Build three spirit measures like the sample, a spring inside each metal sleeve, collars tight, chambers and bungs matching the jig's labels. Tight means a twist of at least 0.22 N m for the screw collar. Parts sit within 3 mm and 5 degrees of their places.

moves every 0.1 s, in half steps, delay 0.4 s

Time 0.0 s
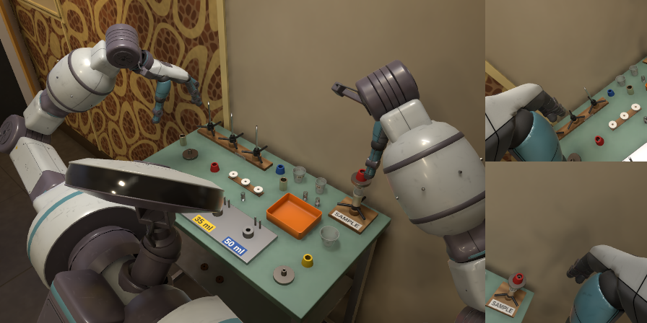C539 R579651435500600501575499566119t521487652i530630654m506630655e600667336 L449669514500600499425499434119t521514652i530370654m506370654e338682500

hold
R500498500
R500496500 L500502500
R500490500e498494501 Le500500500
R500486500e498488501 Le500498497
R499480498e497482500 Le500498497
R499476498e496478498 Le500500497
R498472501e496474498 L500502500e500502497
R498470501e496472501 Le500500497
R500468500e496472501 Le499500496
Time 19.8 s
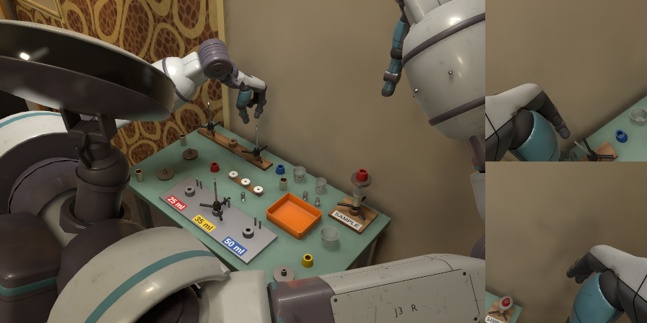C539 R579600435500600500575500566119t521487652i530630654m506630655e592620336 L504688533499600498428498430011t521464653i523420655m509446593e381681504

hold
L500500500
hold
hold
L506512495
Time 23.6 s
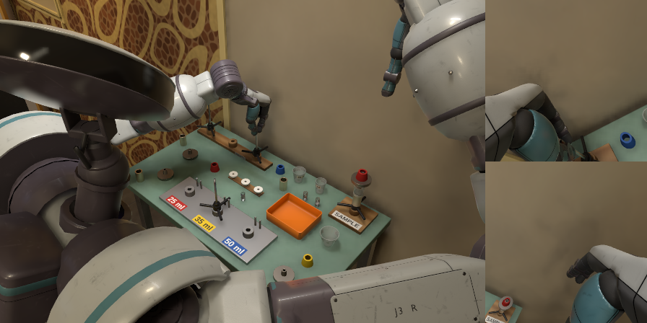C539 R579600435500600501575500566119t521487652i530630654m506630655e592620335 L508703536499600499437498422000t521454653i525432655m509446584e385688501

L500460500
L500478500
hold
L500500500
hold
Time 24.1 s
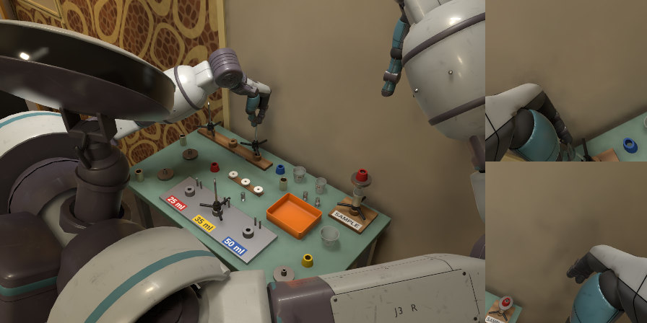C539 R579600435500600501575500566119t521487652i530630654m506630655e592620336 L508693536499600499437499422000t521454653i525432655m509445580e387685503

hold
B497498500
B489493500
B476485500
B464476500
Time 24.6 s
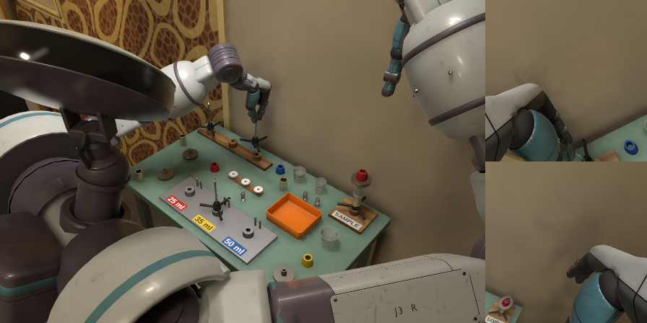C539 R579600435500600500575500566119t521487652i530630654m506630655e592620336 L508690536499600499437498422000t521454653i525432655m509445580e388684504

B454470500
B449467500
B447466500
B450468500
B457472501
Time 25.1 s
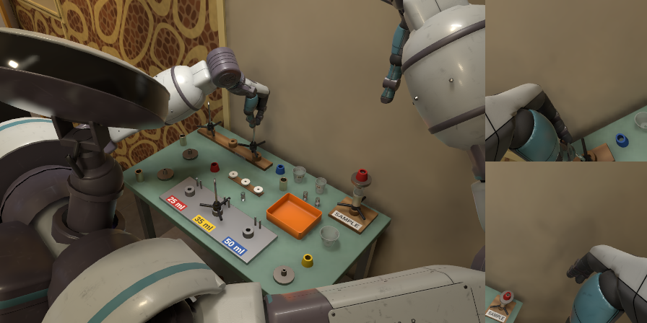C539 R577601428500600500575501566119t521487652i530630654m506630655e589620327 L506692528498600498437497422000t521454653i525432655m509445580e386684495

B467478501
B479486500
hold
hold
hold
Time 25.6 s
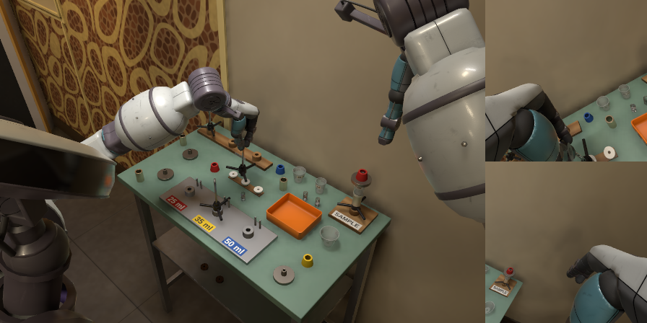C539 R568600396500600501575499566119t521487652i530630654m506630655e581620298 L497690497499600499437498422000t521454653i525432655m509445580e377684466

hold
hold
hold
hold
hold
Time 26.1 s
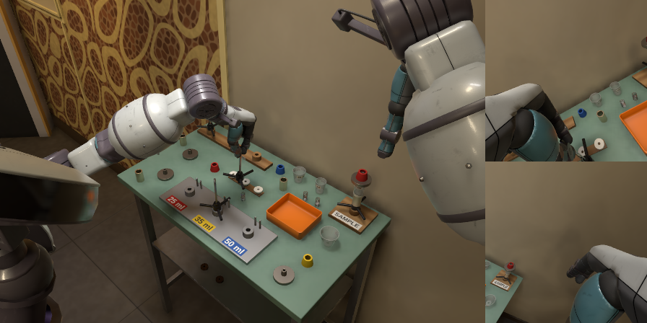C539 R566600391500600501575500566119t521487652i530630654m506630655e580620292 L495691492499600499437498422000t521454653i525432655m509445580e376684460

hold
hold
L500496497
L500480484
L503468469
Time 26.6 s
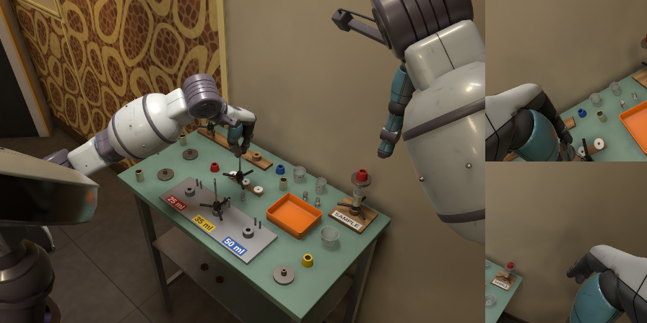C539 R566600390500600501575499566119t521487652i530630654m506630655e579620291 L495690491499600499437498422000t521454653i525432655m509445580e376684460

L508472441
L512488415
L514504400
L514512398
L512524399
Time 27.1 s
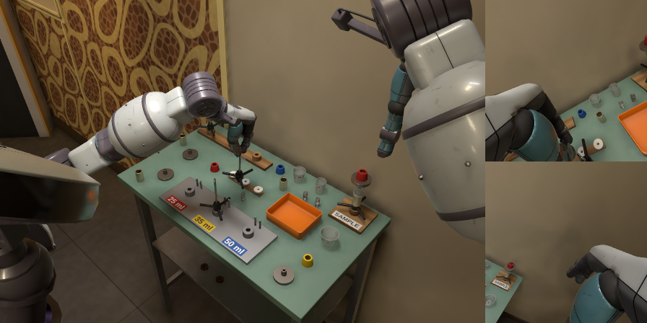C539 R566600391500600501575500566119t521487652i530630654m506630655e579620292 L495687489499600499438499422000t521453653i525432655m509445580e377683460

L512528405
L511532419
L509530436
L507530458
L502524475
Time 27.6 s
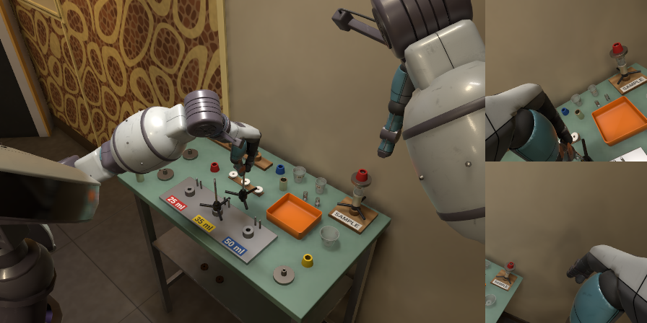C539 R566600391500600500575500566119t521487652i530630654m506630655e579620292 L498688465499600499437499422000t521453653i525432655m509445580e382688458

L501514489
hold
hold
hold
L501502502500498500500
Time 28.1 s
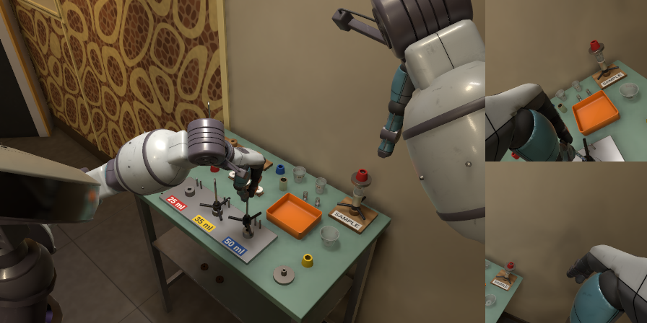C539 R566600391500600500575500566119t521487652i530630654m506630655e579620292 L500695451499600499438498422000t521453653i525432655m509445580e385695454

L503506503502492499500e501500502
L504510505502488499500
L504510505502488499500
L503510503502492499500
L501512502
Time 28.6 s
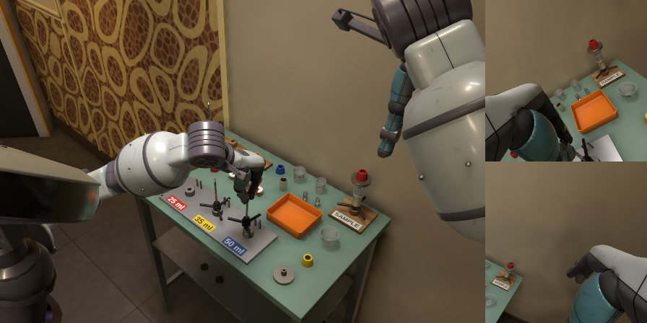C539 R566600391500600501575500566119t521487652i530630654m506630655e579620292 L500696450499600499437498422000t521453653i525432655m509445580e385695454

L500512500
L500512500
L498512501
L498514501
L500512500
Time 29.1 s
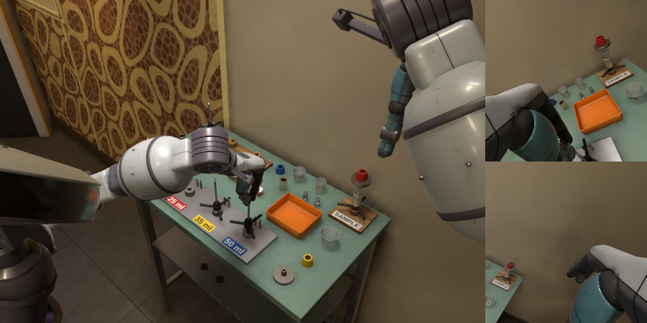C539 R566600391500600501575500566119t521487652i530630654m506630655e580620292 L501699451500600500444500417000t521453653i525432655m509445580e386696453

L500512500
L500508500
hold
hold
L500502500t501496499i501505499
